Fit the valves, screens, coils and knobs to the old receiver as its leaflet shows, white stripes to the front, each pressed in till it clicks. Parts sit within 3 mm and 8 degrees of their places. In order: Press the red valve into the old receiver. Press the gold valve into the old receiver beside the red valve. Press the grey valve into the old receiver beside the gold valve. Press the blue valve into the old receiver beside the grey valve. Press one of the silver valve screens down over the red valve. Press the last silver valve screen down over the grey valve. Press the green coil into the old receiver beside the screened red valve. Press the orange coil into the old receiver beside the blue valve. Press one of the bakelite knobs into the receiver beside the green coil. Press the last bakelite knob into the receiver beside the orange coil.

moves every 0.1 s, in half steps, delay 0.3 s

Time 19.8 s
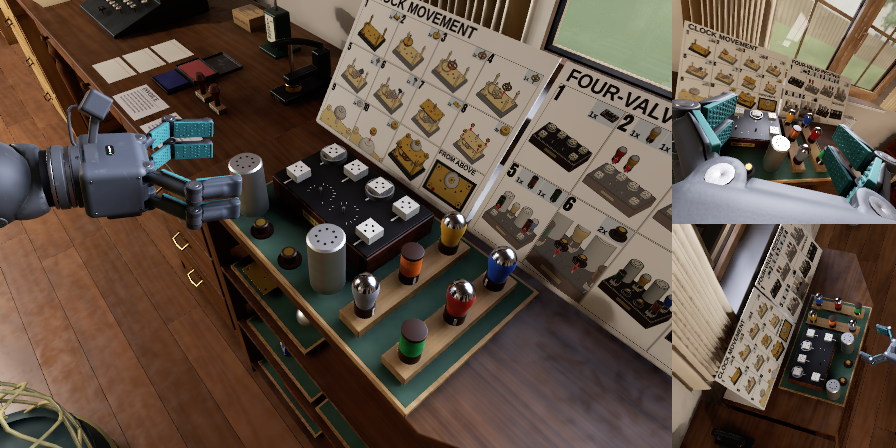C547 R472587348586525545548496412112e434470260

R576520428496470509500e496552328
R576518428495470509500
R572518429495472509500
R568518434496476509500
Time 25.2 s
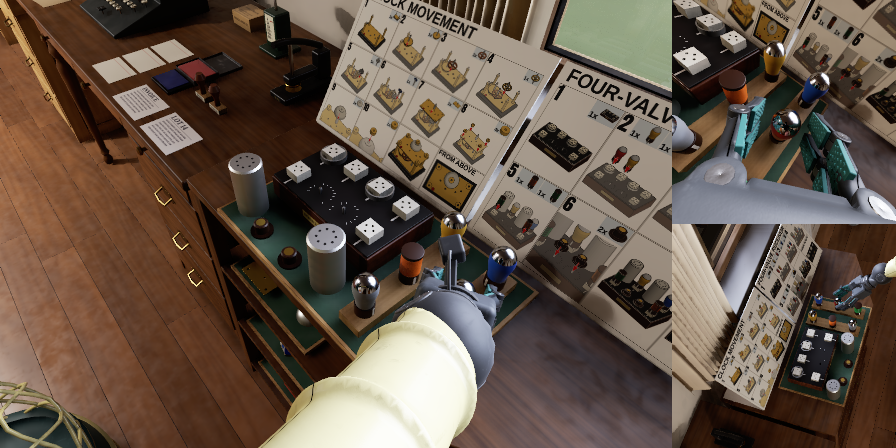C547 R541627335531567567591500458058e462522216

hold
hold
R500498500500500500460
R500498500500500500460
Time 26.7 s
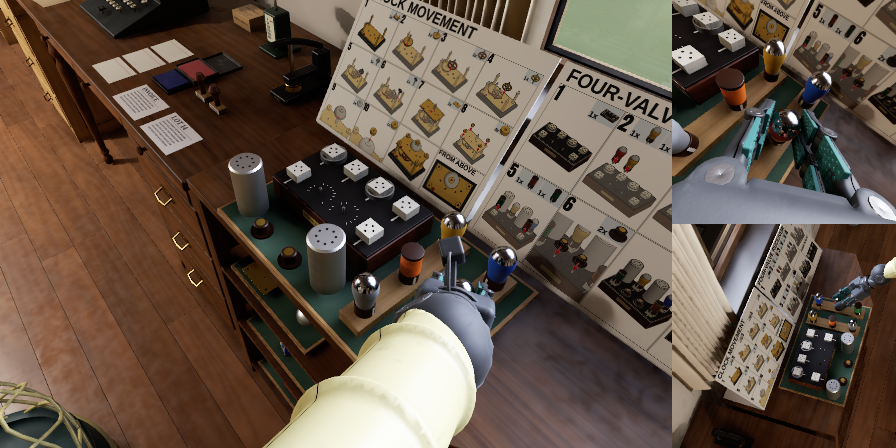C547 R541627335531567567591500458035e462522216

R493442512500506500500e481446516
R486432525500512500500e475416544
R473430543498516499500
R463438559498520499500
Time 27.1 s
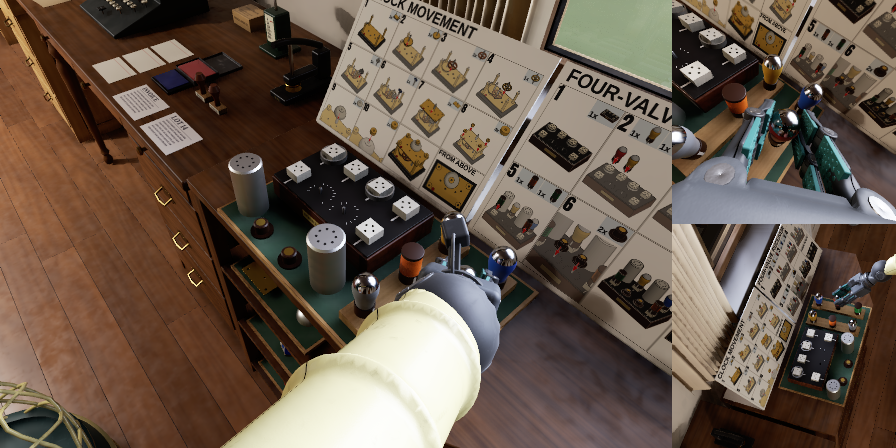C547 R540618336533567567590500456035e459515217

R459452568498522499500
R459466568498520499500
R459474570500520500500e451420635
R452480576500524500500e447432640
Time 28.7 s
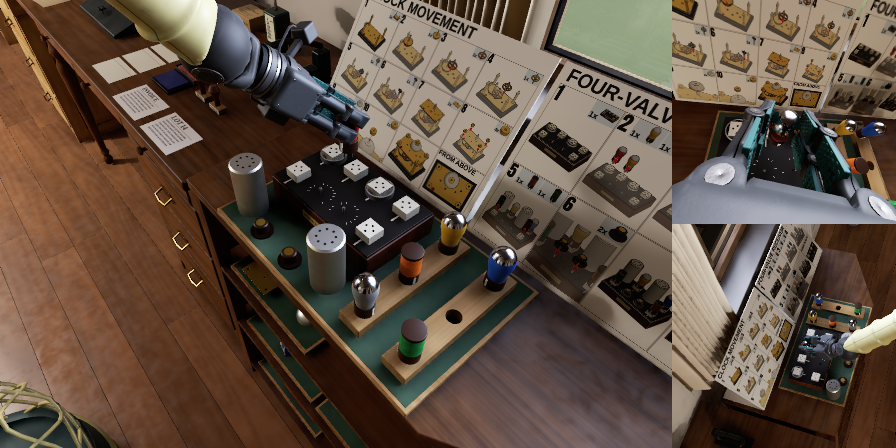C547 R500602402567567532542500409035e414473320

R483524528
R495522509
R500516500
R500510500
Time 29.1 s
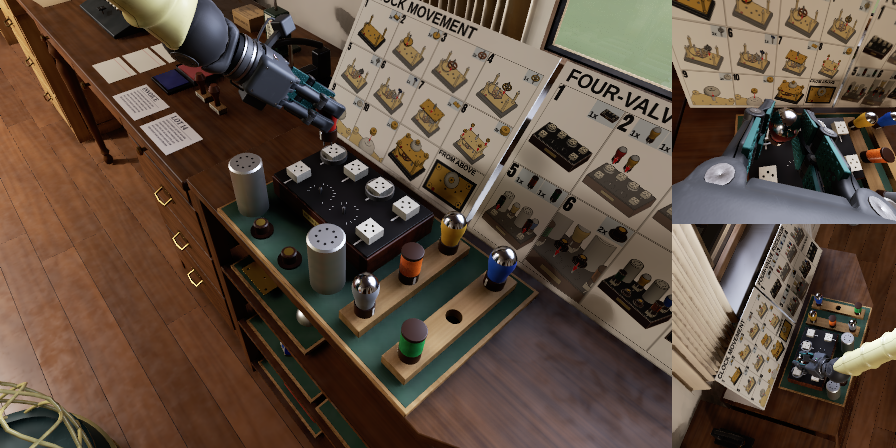C547 R494606412569567527536500407035e408477332

R499506502
R500504500
hold
hold
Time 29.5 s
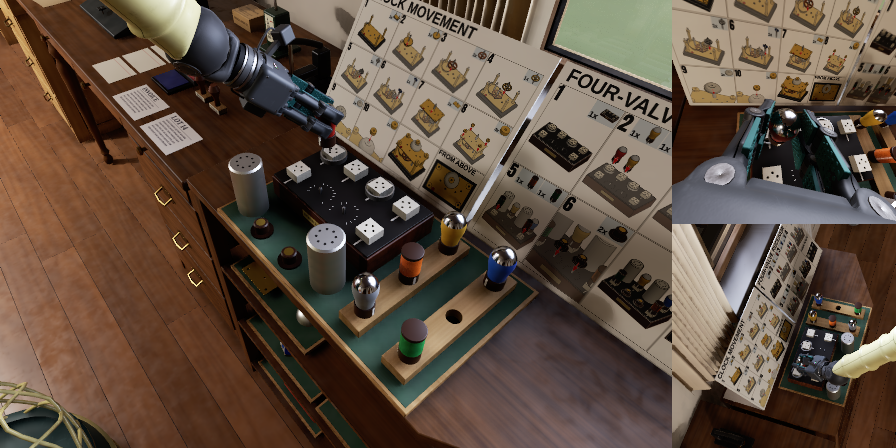C547 R494609412569567527536500407035e410479332

hold
hold
R508502514500502500500e518510498
R514506525e536520494
R517512523e533522497
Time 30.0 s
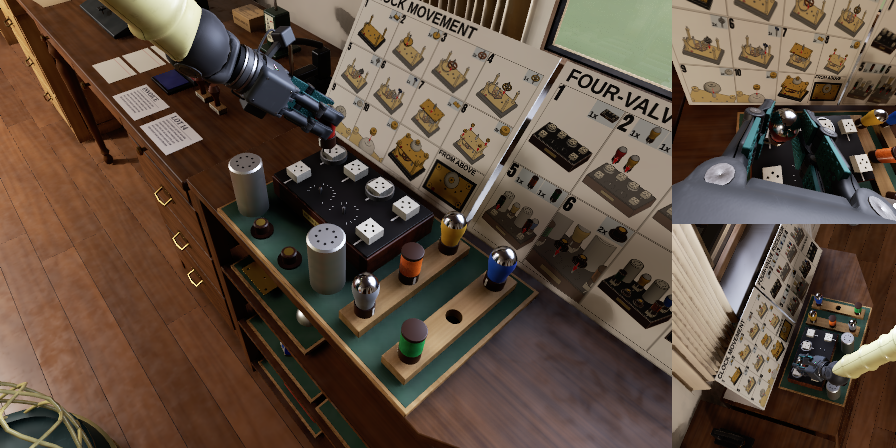C547 R494609412569567527536500407035e410479332

R511514515
R504512508
R499510504
R500510500
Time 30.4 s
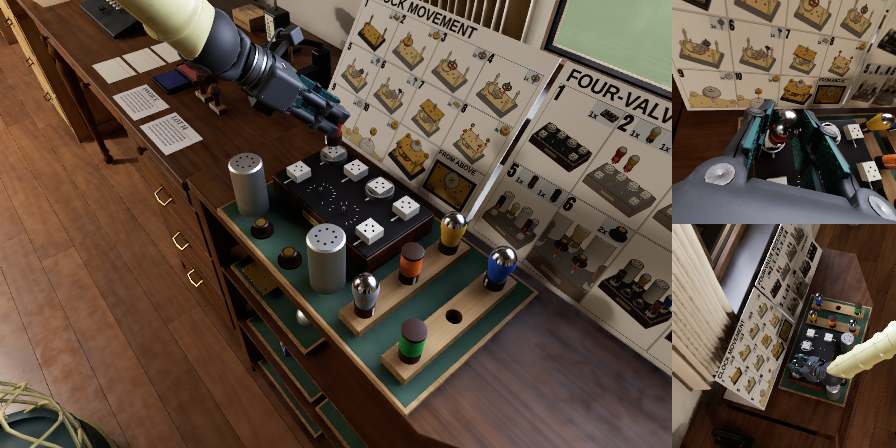C547 R497612416569567526535500406035e416483332

R500510500
R498508499
hold
R500508500
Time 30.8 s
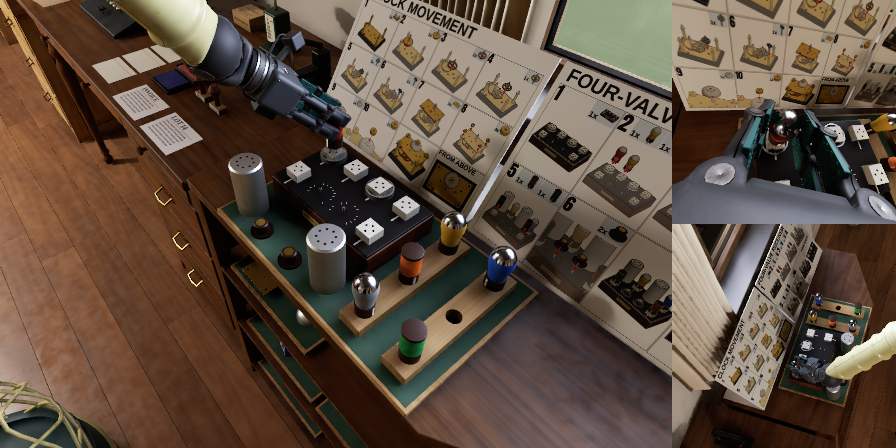C547 R497613417570567527536500407035e418484333

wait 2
R500502500
R500496500
R500494500500498504500
R500494500500496504500
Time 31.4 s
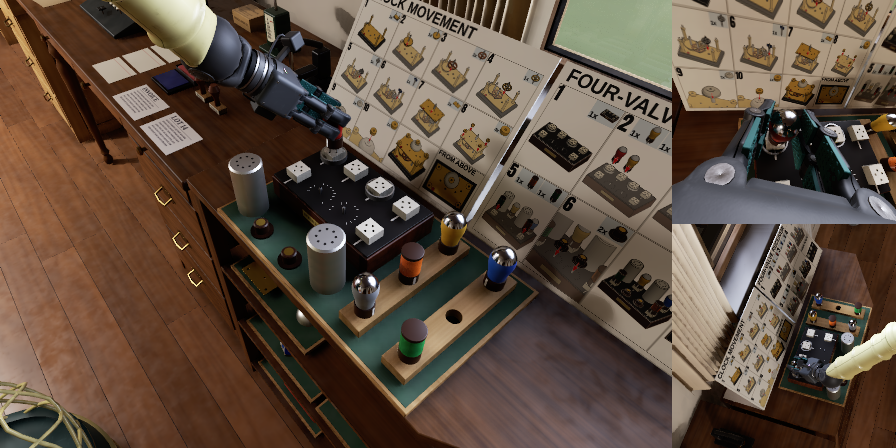C547 R497613417570566527535500406035e417484333

R500498500
hold
R499504502
R500506500
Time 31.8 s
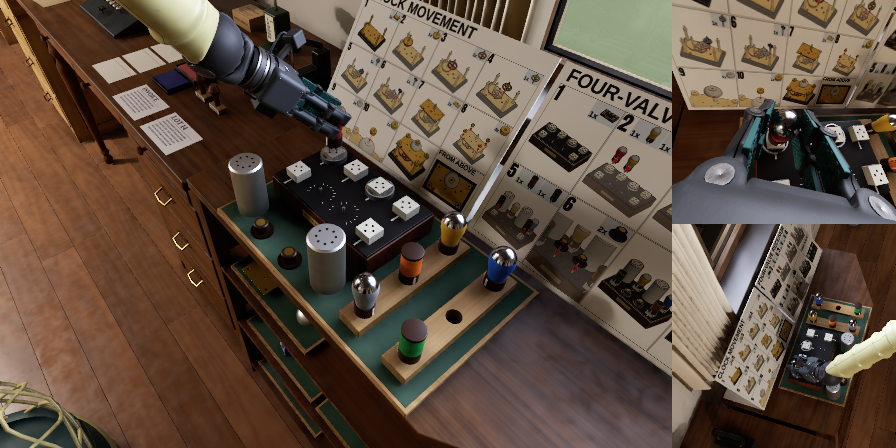C547 R497612417568568528537501407035e418483331

R500506500
R500506500
R498506499
R498506499
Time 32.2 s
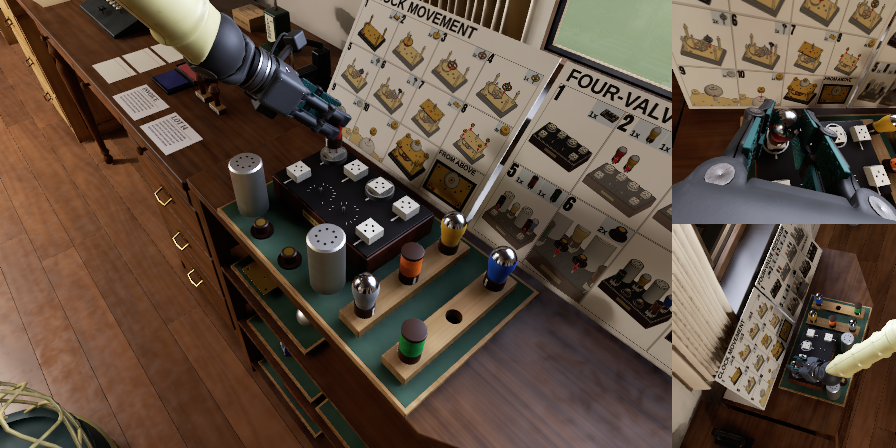C547 R497613417568568528537501407035e419484332

hold
hold
hold
R500508500
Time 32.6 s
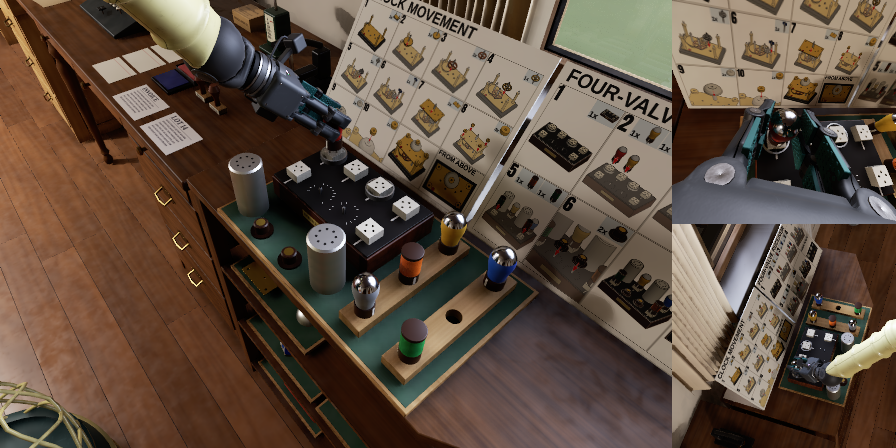C547 R497614417568568528537501407035e419485332

R500514500
R500518500
R500518500
R500522500
R500524500
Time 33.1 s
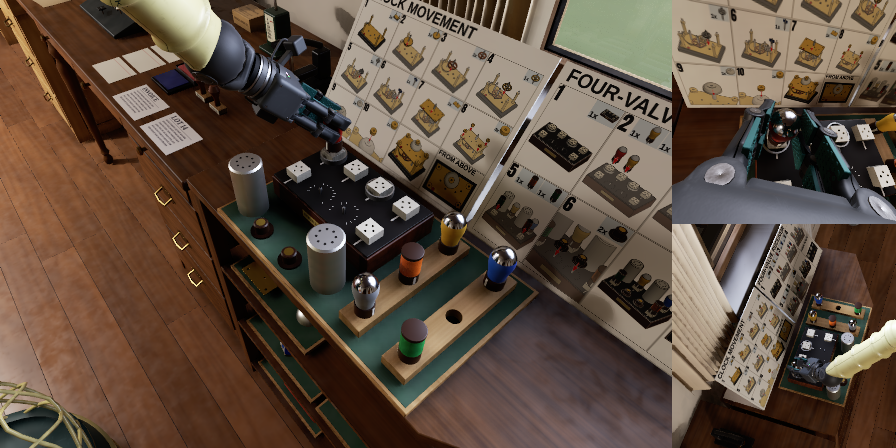C547 R497615417568568528537501407035e420486332

hold
R500520500
Re502508507
hold
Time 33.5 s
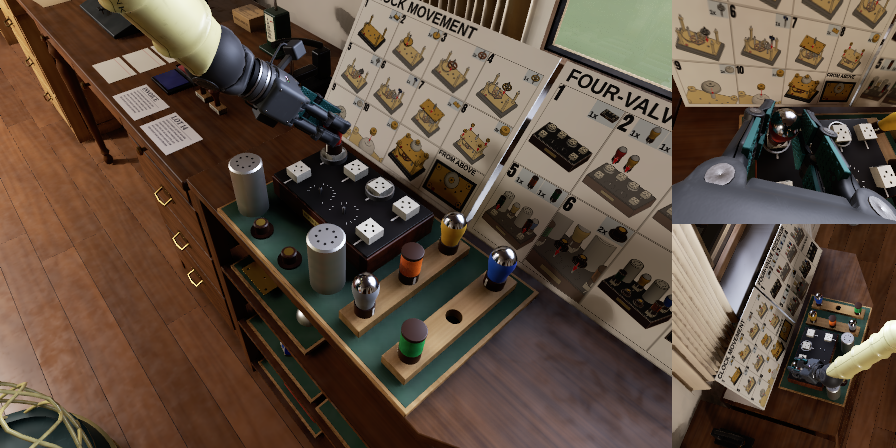C547 R497617417569567528537501407035e421487332

R500518500
R500510500
R500502500
R500498500
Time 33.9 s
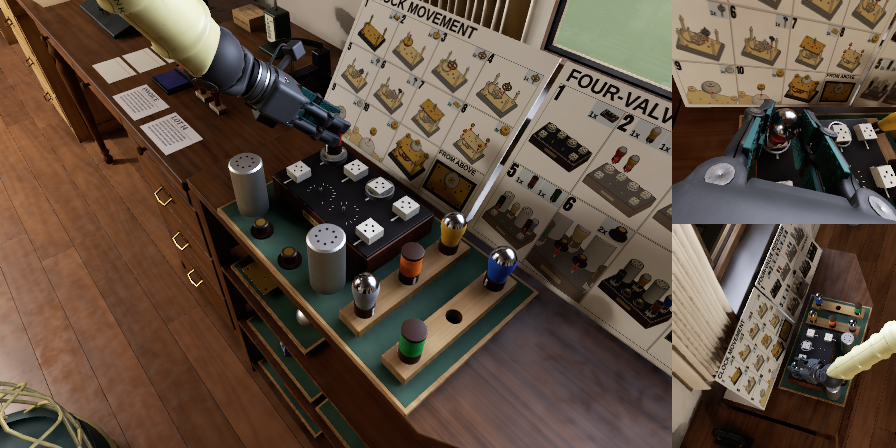C547 R497617417569567528537501407035e420486333

R500496500
hold
hold
R500496500500500500514
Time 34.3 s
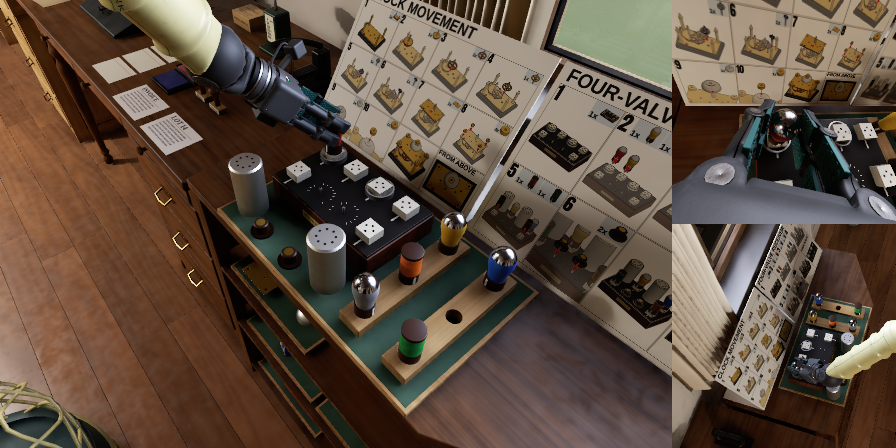C547 R497616417568568528537501407035e420486332

R500496500500500500511
hold
hold
R500490500
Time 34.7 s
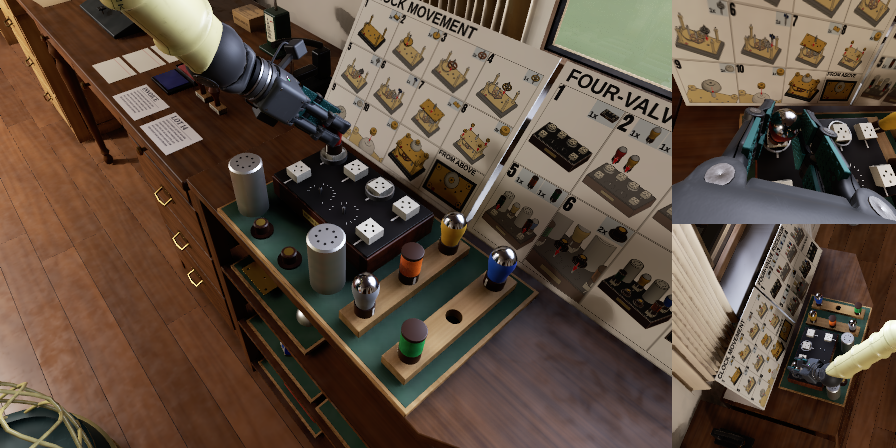C547 R497616417567568528537501407038e420486332

R500474500e484484496
R498456499e478474492
R498448499e477472487
R509450488501506498500e481474482
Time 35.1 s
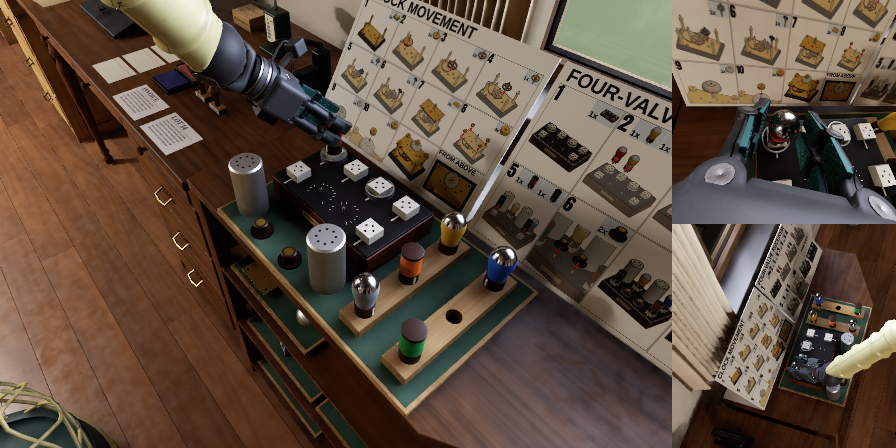C547 R497614417568568528537501407046e418484332

R523462472501512498500e489480483
R538472456501520498500e499488487
R549480444501530498500e506496489
R554488435499534497500e508502495
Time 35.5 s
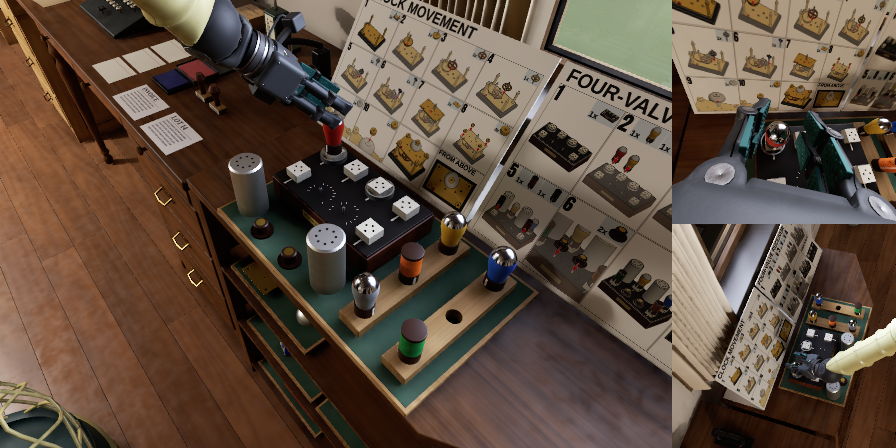C547 R498604415569568526534501406046e414478328

R555494433499536497500
R556498431500538496500
R556500431500538496500
R556502431497536497500
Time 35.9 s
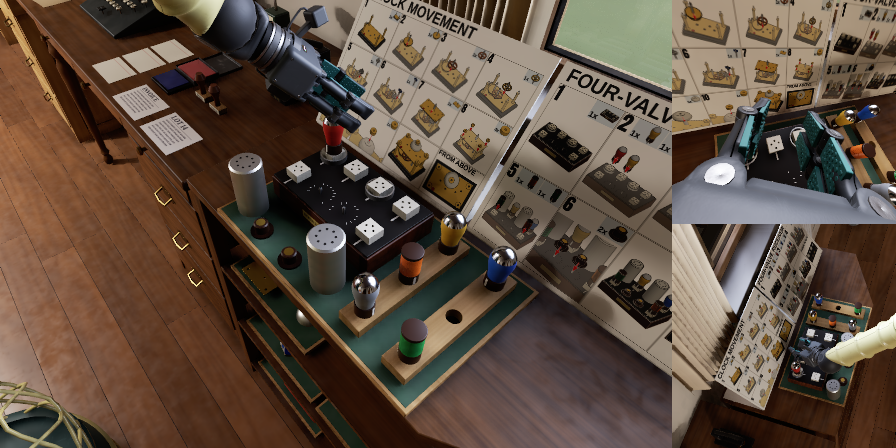C547 R509600402574567511513501401046e417478326

R555508433497536497500
R552518436497536497500
R548528441497534497500e528538517
R537538454499528497500
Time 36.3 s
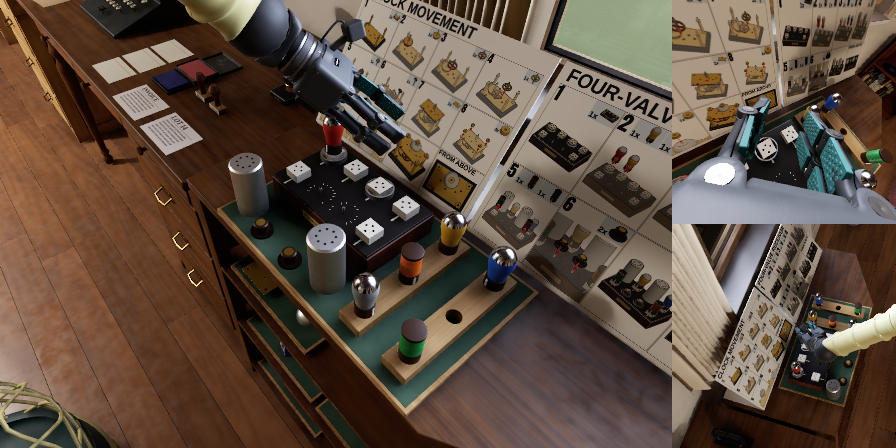C547 R521600387575565490486501401046e422482325

R523540472499518497500
R509534486499510497500
R502526494
R500516500
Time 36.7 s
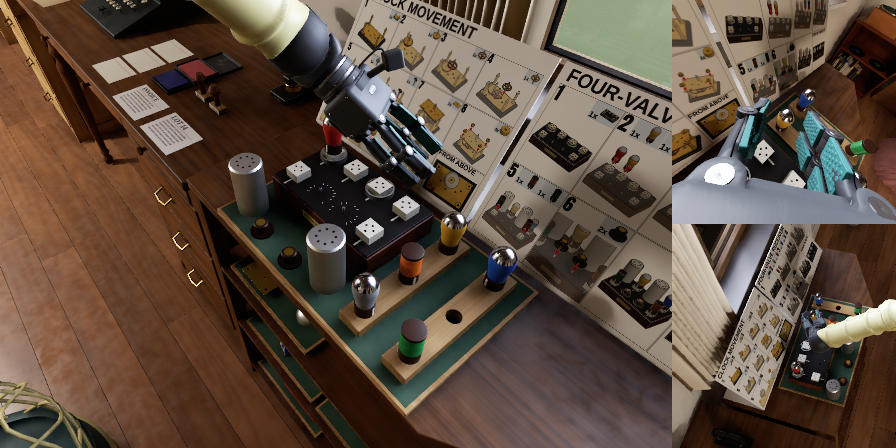C547 R531607376572564472464500407046e428490328

R500510500
R500506500
hold
hold
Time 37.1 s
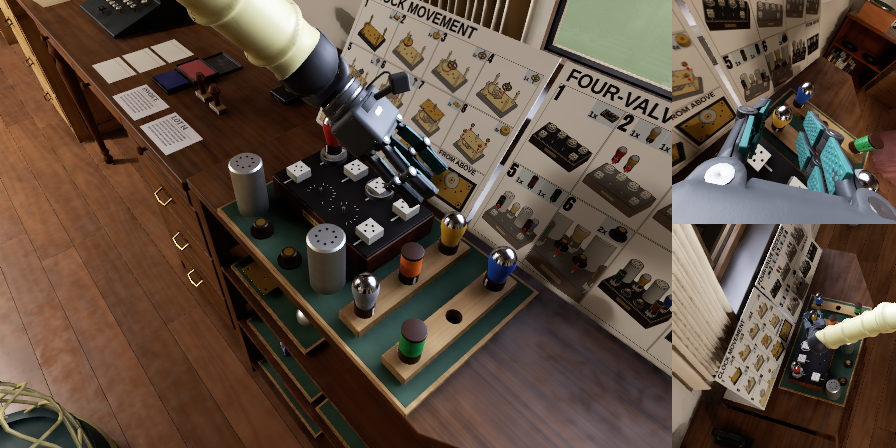C547 R531612375572563470461500408046e430493330

hold
R507510494500500500512
R518524487
R530538483
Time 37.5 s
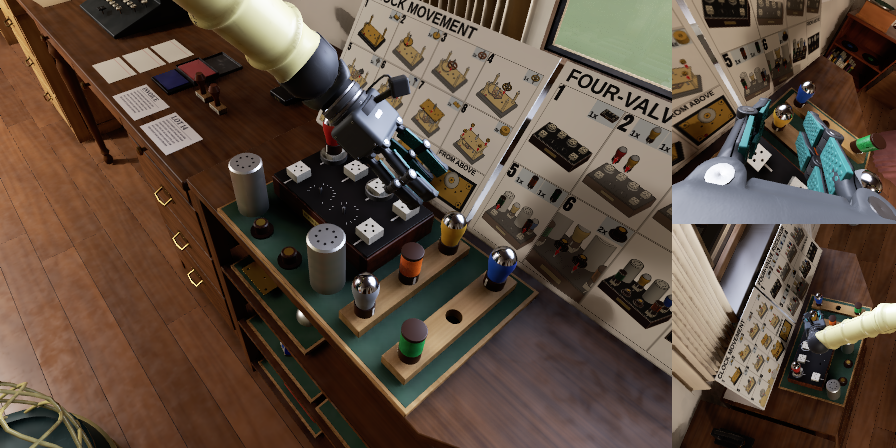C547 R532613375572563470461500408046e430493330

R537544482
R534544483
R528538487
R518528492
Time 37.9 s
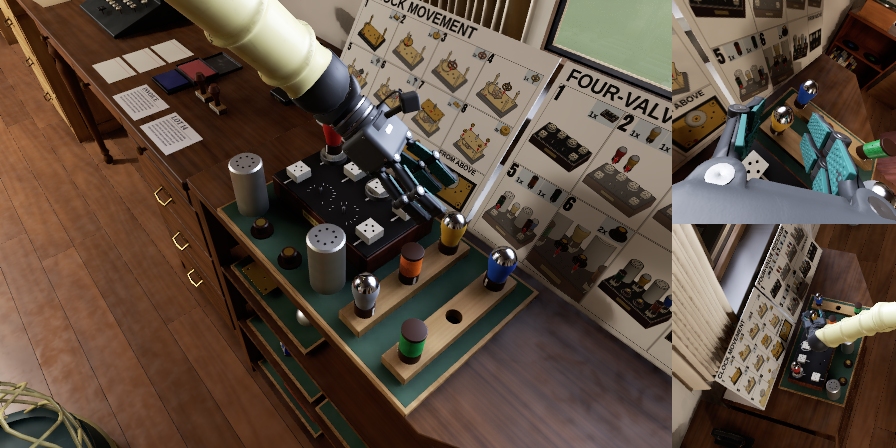C547 R537620372571563470461500408058e435499330

R510520495
R507512498
R504508500
hold
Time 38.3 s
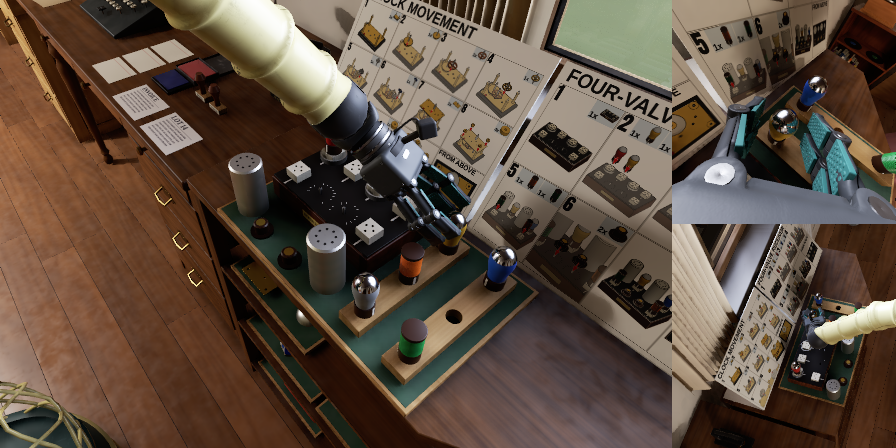C547 R542627369571563470461500408058e439504331

hold
hold
R500500500500500500460
R500500500500500500460
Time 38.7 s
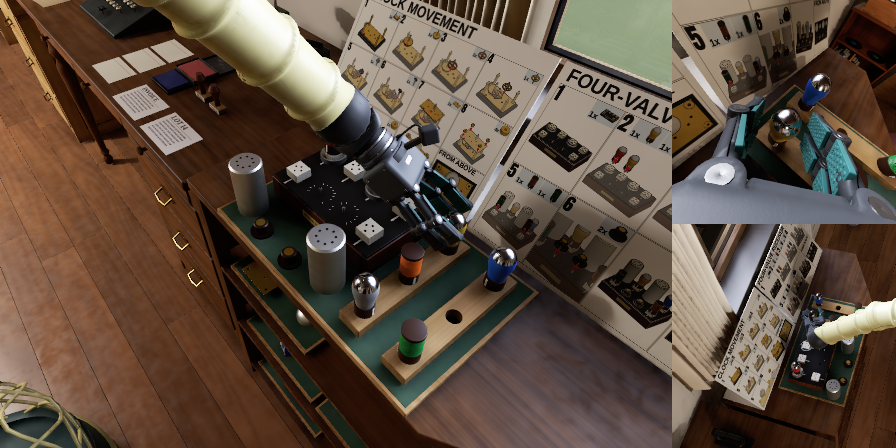C547 R543628369571563470461500408058e439505331

R500500500500500500460
R498498499500500500464
hold
hold
hold
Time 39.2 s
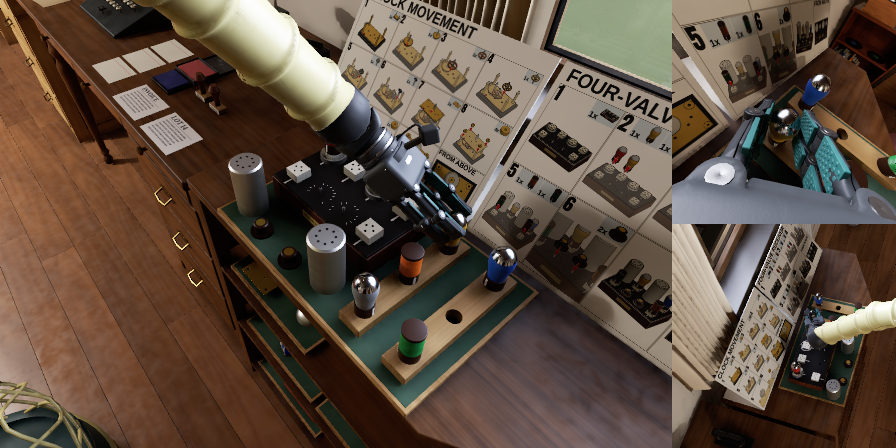C547 R543628369571563470461500408035e439505331

hold
R500488500
R500474500e490484498
R499462502500498500500
R496454505500494500500
R489442513500478500500
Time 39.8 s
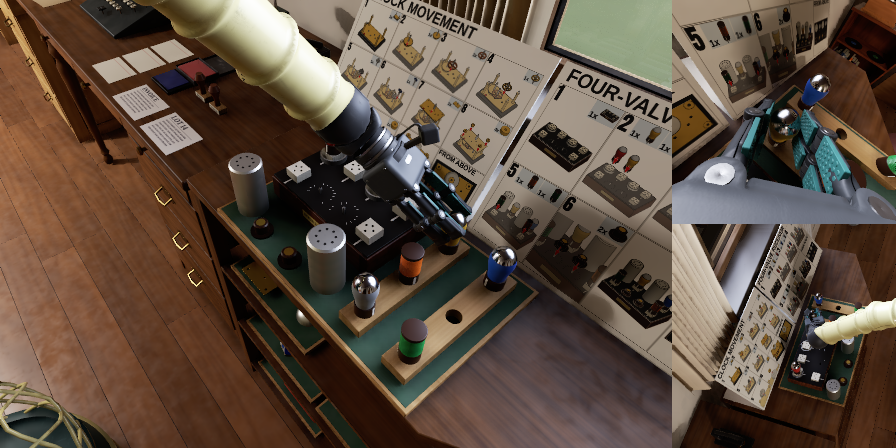C547 R543627369571563470461500408035e438504330

R476432523500462500500
R457432541500450500500
R440440557500440500500
R430460568502436501500
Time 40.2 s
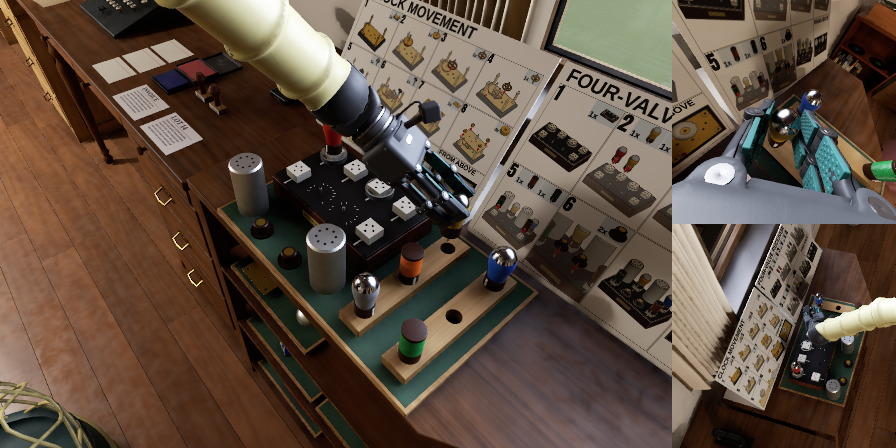C547 R541616371575563478472500404035e433493326

R423476574501434503500
R421486575499436502500
R423492574499436502500
R429500569501442503500
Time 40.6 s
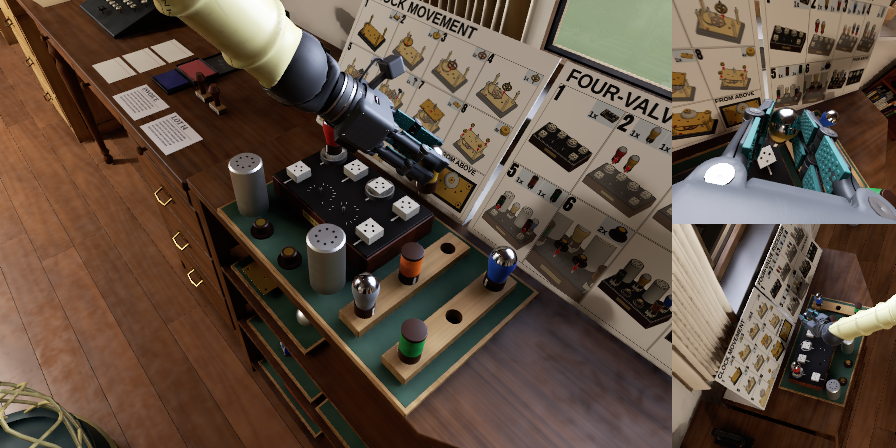C547 R528605384577563513516500401035e424479319

R439508560502450501500
R456518543502466501500
R473524526502480501500e543528471
R487526512e531526486
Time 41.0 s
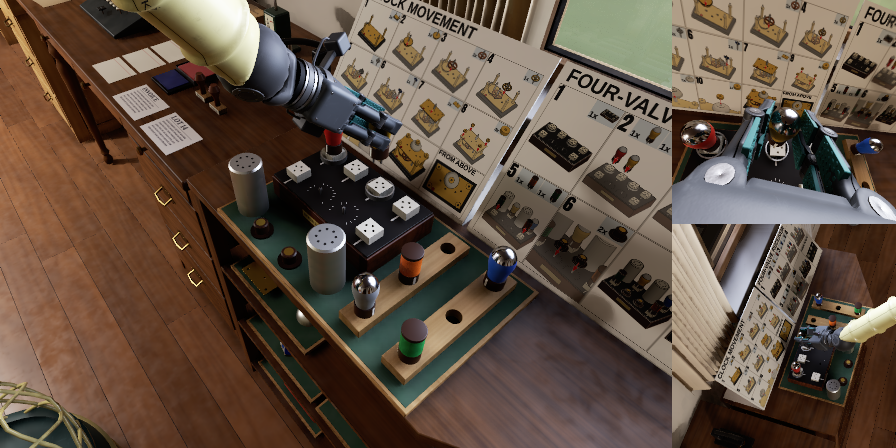C547 R512603399564564543557499418035e433479304

R497522503502498501500e522520493
R500516500
R500510500
hold
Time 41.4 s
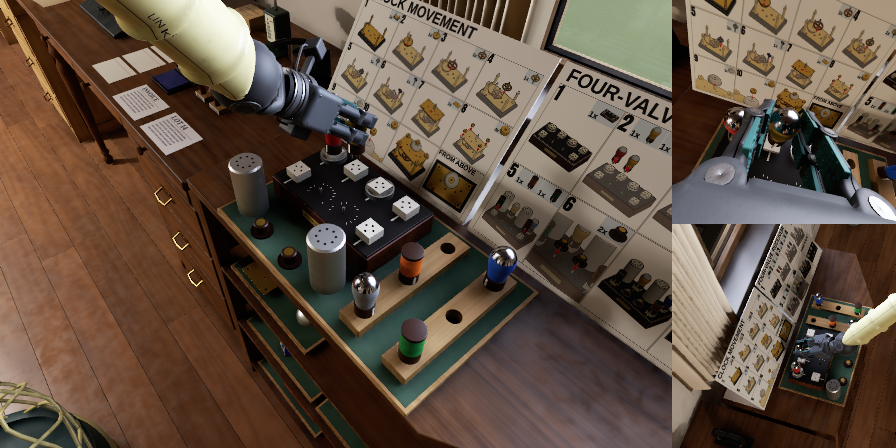C547 R506608404558563551567499426035e440484300

hold
hold
hold
hold
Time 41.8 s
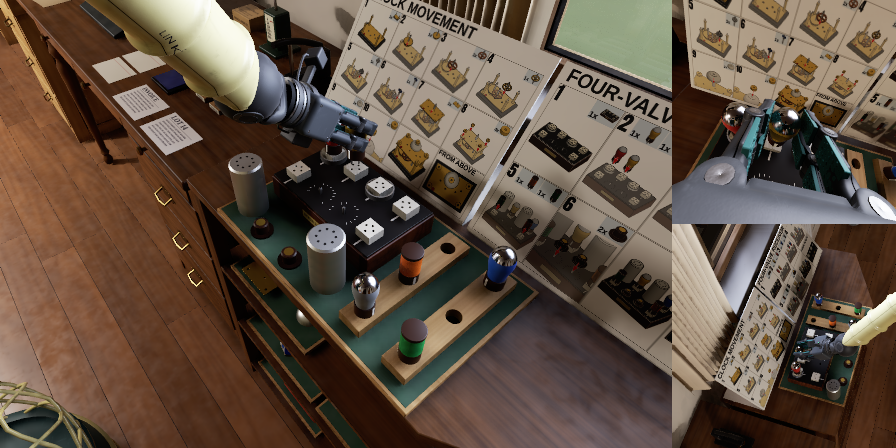C547 R506610404558563552567500426035e441485300

R499508502
R501516503500498500500
R501516503
R500512500
R498510499
R500510500
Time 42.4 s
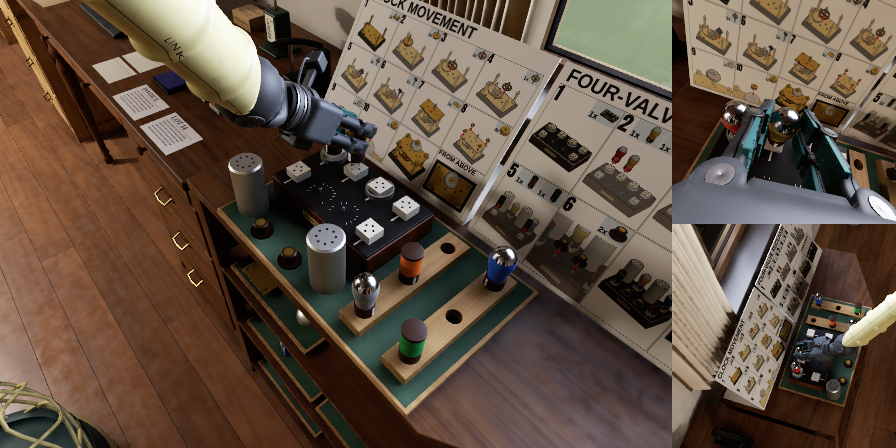C547 R507613404557563552567500426035e443487300

hold
hold
hold
R500508500
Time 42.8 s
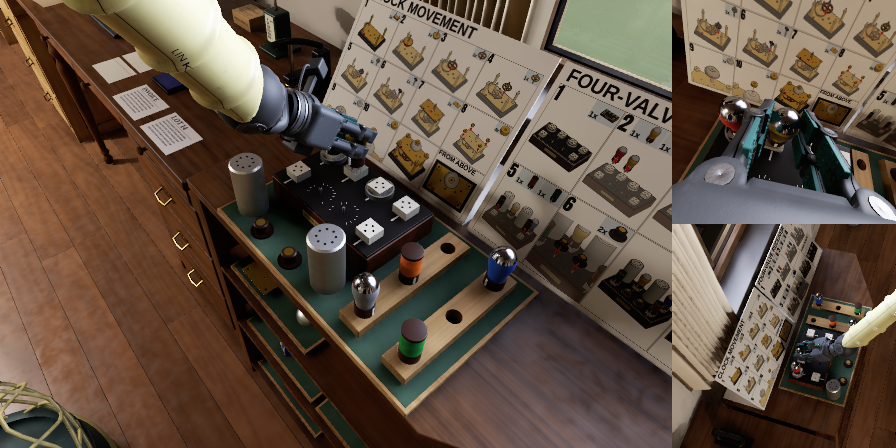C547 R507614404557563552567500426035e444488300

R500514500
R500518500
R500518500
R500522500
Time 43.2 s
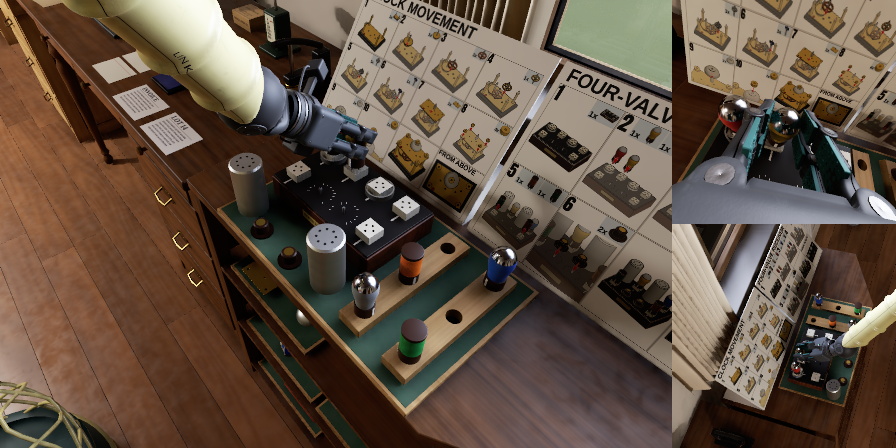C547 R507615404557563552567500426035e445489299

R500524500
R499520502
hold
hold
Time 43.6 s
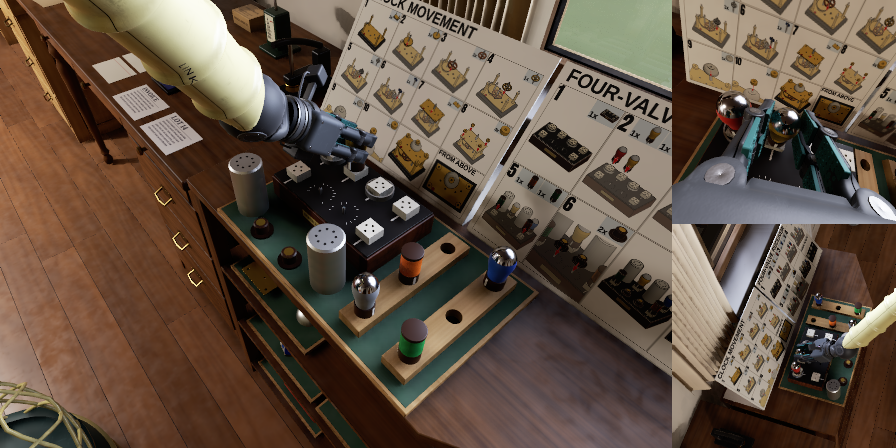C547 R507616404558562553567500426035e447491298

R500510500
R500502500
R500498500
R499496502
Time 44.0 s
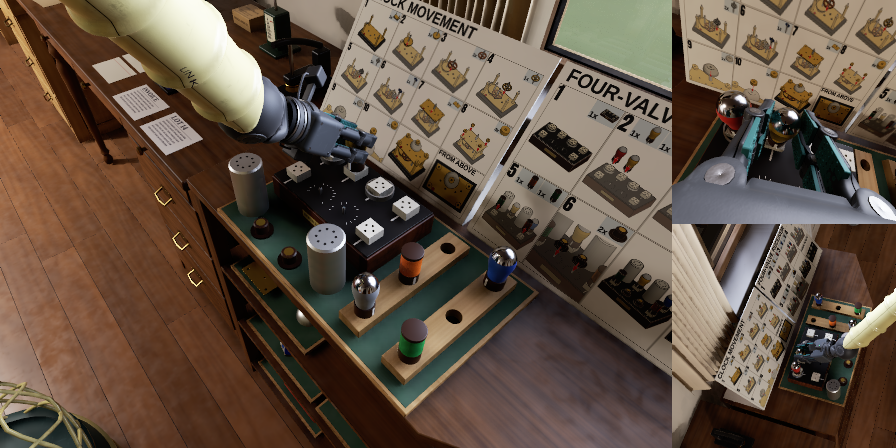C547 R507616404558562553567500426035e447491298

hold
hold
R500496500500500500515
R500496500500500500510
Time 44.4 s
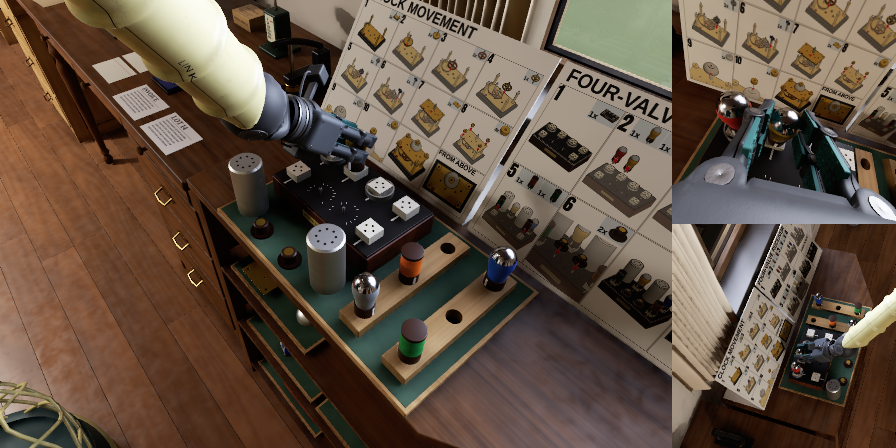C547 R507616404557563552567500426035e446490299

hold
hold
R500492500
R500472500e480478501
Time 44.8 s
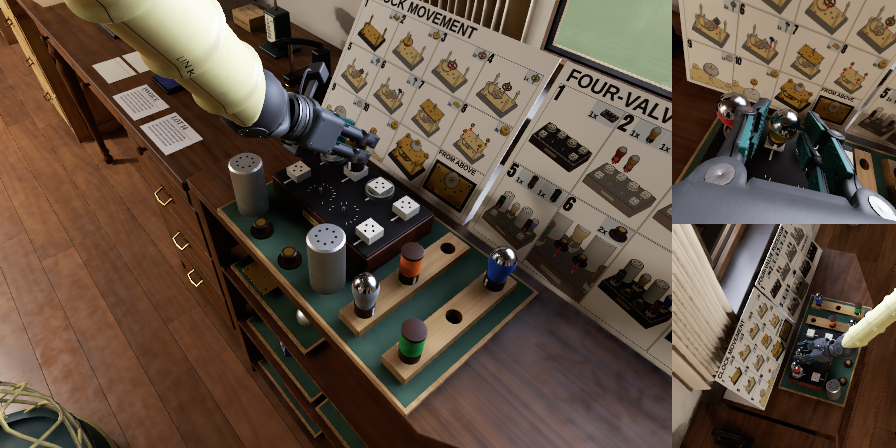C547 R507616404557563552567500426045e445490300

R498452499e468464499
R499440497500498500500e463458495
R501442485500492500500e478462468
R504452465500482500500e503476430
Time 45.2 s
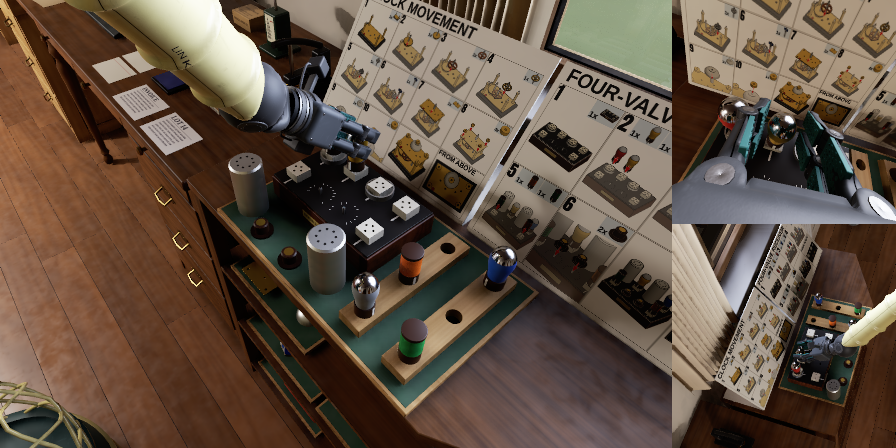C547 R507610404557563552567500426045e442485299

R508466443499472502500e526492392
R512482428497462501500e545514363
R514490422497456501500e554532350
R514500418499452504500
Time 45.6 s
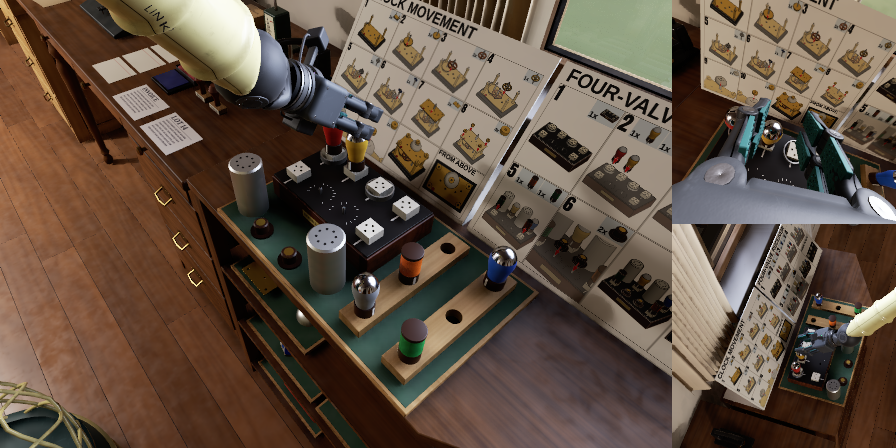C547 R507600397550564559576500435045e441480286

R514504411497448503500
R514508405497444503500
R515510399497440503500
R516514395497440501500
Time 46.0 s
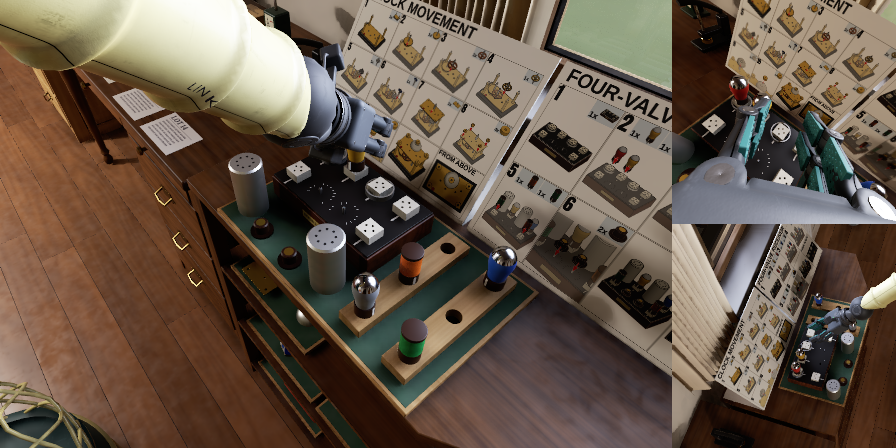C547 R511599380527565571594499465045e452488254

R517516393497440501500
R515518392496438500500
R514520394496438500500
R515522403496442500500
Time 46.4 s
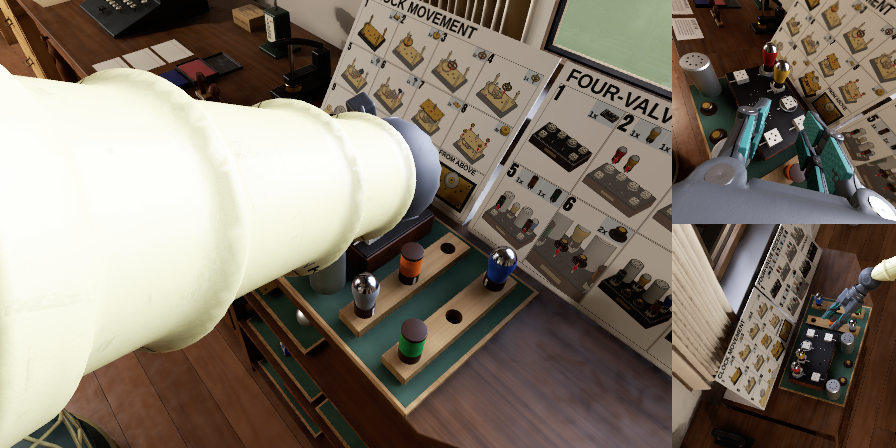C547 R514601357495567574600499508045e457503228

R514526411497450501500
R510528429497462501500e515540489
R507530447497476501500
R505526470498488499500
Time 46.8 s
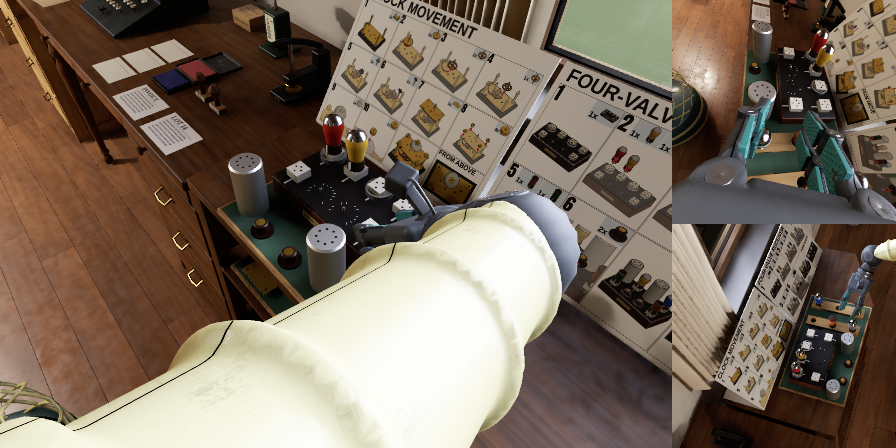C547 R517606336466569564588499548045e461515221

R502522488498494499500
R498516499
R497512501
hold
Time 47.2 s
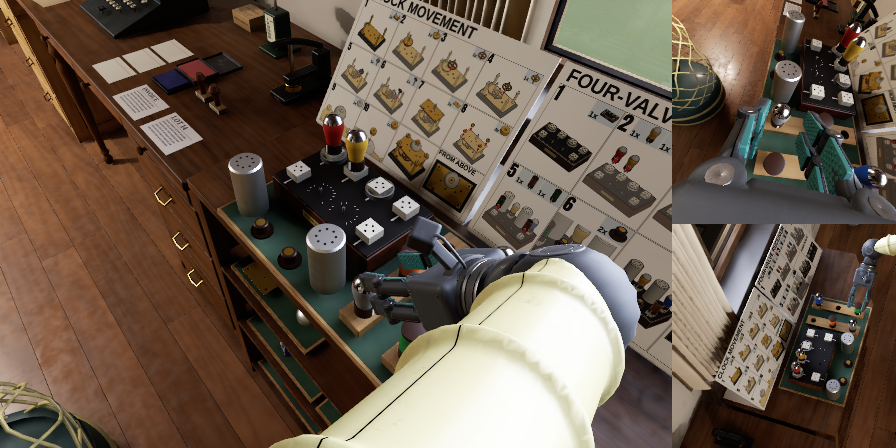C547 R518611328459569559582500558045e463519220

R500500500
hold
hold
R497500503500500500512
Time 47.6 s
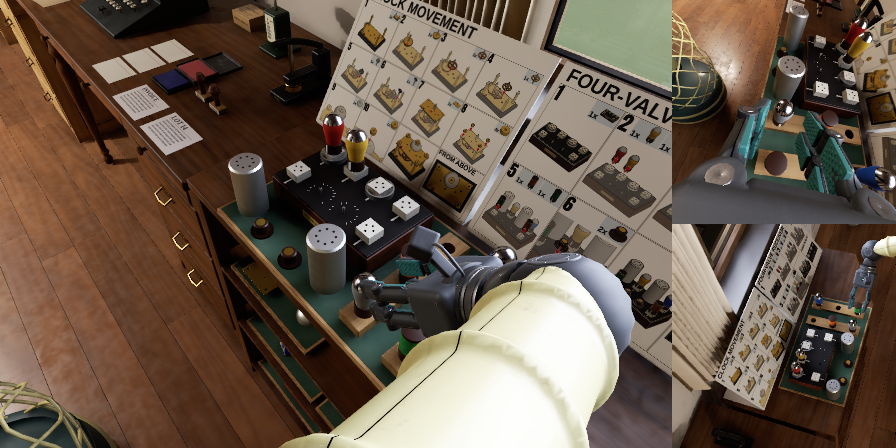C547 R518613328458570558582500558045e463520220

R492508510
R487520518
R479534528
R475542533
R475544531
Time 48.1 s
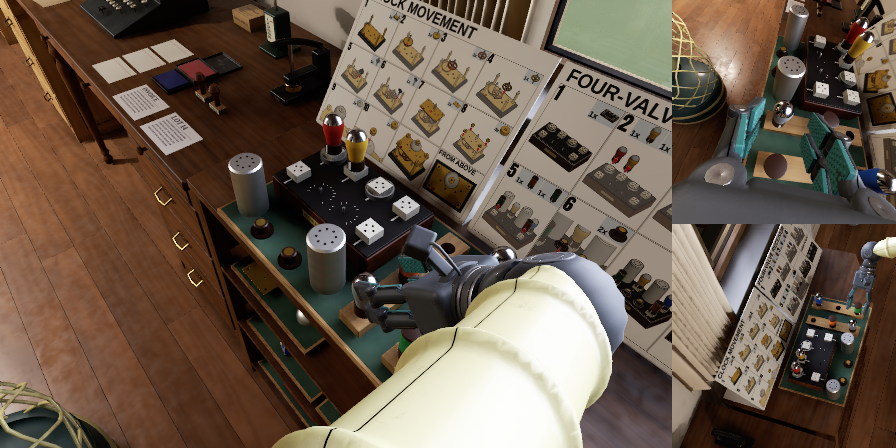C547 R517615330458570558581500558057e464521222

R482536525
R487528517
R491520512e506514502
R493512508
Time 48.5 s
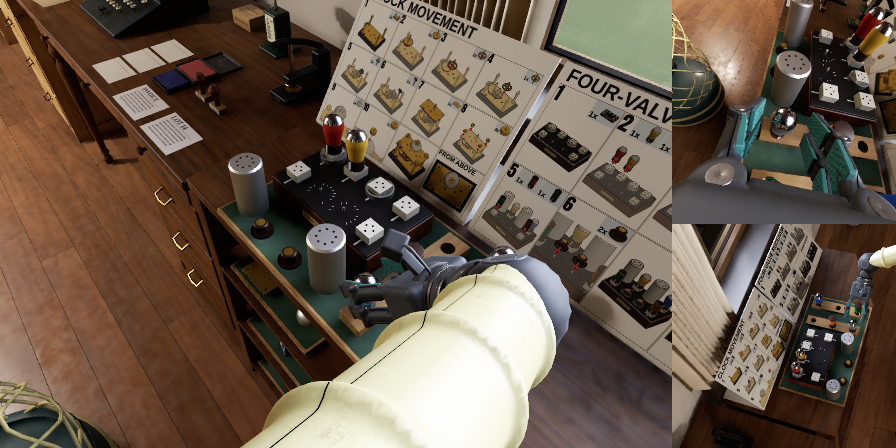C547 R512624336458570558581500558058e466523226

R494508504
hold
R499500502
hold
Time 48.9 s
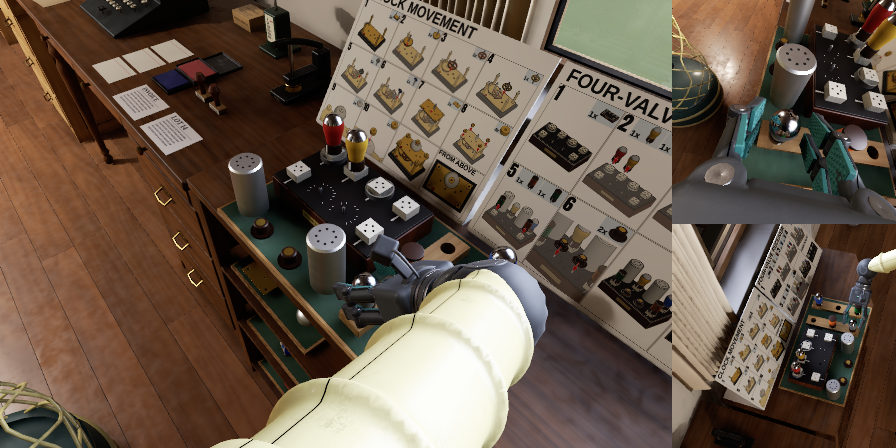C547 R511628338458570558582500558058e467525227

hold
R498500499500500500460
R497498501500500500460
R497498501500500500460
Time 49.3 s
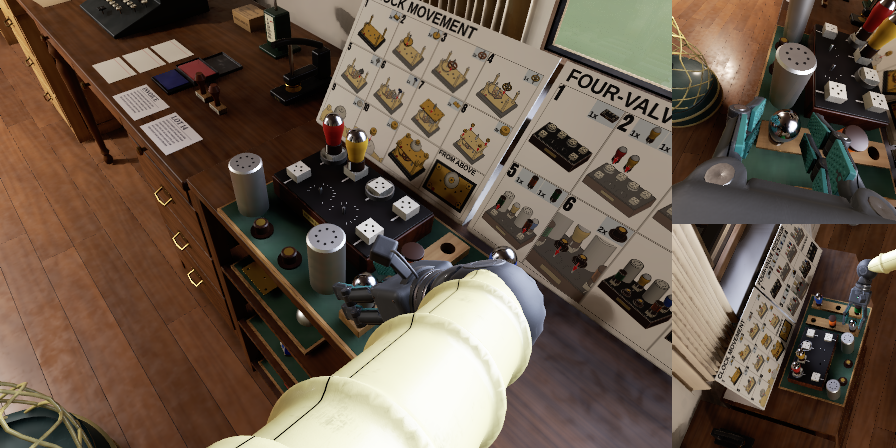C547 R511628338458570558582500558057e467525227

R499498502500500500460
R500500500500500500490
R500500500500500500490
R498500499500500500490
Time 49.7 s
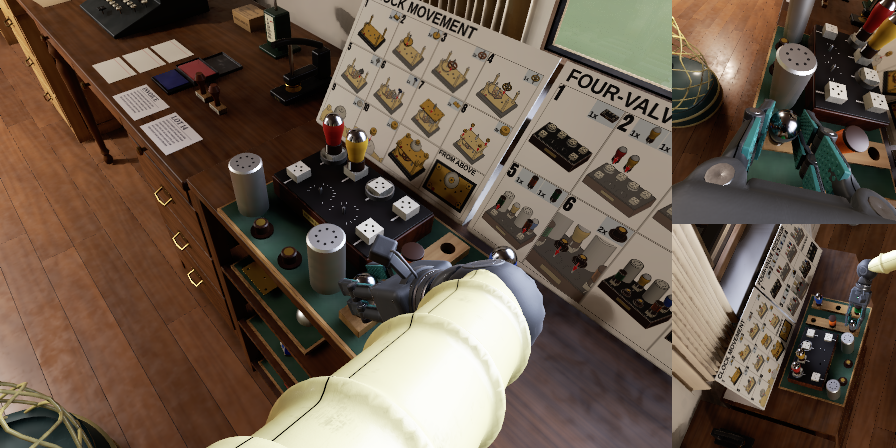C547 R511628338458569559582500558035e467525227

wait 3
R499500502
hold
hold
R499488502
R499474502
R499460504500504500500
R499454508500512500500
